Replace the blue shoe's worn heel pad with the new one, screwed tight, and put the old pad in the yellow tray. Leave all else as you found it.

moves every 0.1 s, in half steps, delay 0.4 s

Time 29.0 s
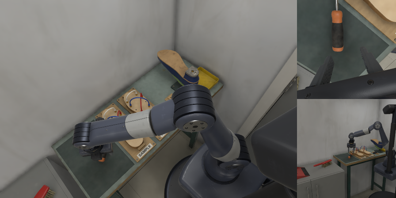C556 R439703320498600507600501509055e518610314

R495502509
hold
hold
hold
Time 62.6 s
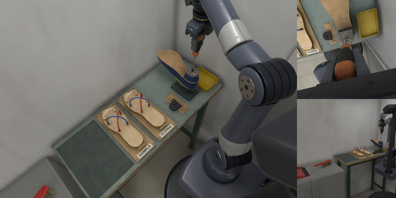C556 R539643403499600501572500569029e561598322

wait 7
R501500498
hold
hold
hold
hold
hold
hold
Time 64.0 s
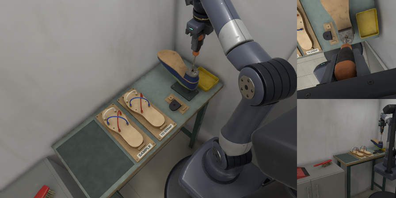C556 R539643403499600501572500569029e561598322

hold
hold
hold
hold
hold
R502498501
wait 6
R500498500
R500494500
R500492500
R500492500
hold
hold
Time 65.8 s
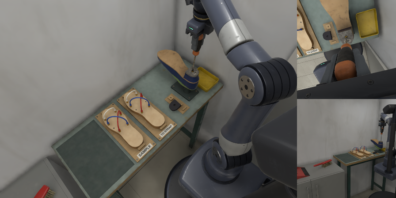C556 R539643403499600501572500569029e561598323

hold
hold
R501498498500516500500
R501498498500546500500
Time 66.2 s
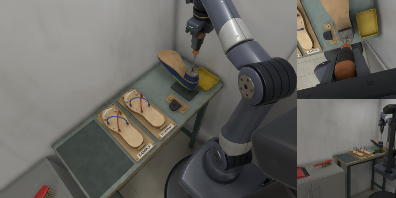C556 R539642403499600501572500569029e561598323

R500500500500566500500
R500500500500570500500
R504500500499570502500
R504498500499570502500
R500498500500570500500
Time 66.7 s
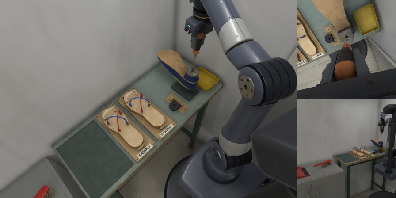C556 R539642403499600501590500544029e561598323

R500500500500570500500
R500500500500572500500
R501498498500570500500
R500498500500570500500
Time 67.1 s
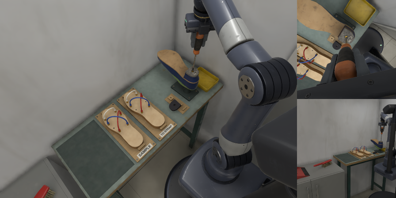C556 R539642403500600501600500492029e561598323

R502498501499572502500
R502498501499554502500
R501498498500526500500
hold
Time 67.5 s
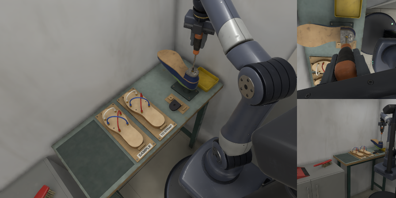C556 R539642403500600501581500441029e561598323

hold
hold
hold
hold
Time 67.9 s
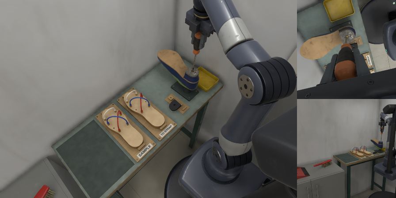C556 R539642403500600501564500423029e561598323

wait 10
R501502498
R501504498
R500504500
R500504500
R502504501
R502504501
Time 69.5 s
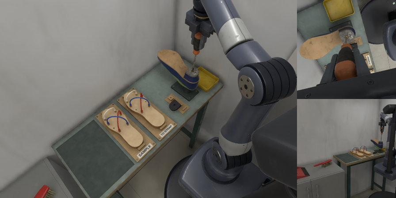C556 R539642403500600501564500423029e561598323

R501504498
R501504498
hold
hold
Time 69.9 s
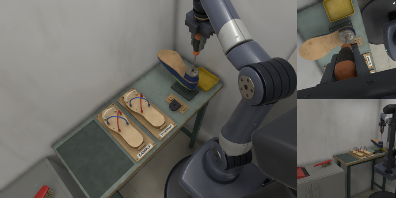C556 R539643403500600501564501423029e561598323

hold
R500500500500500500500
hold
hold
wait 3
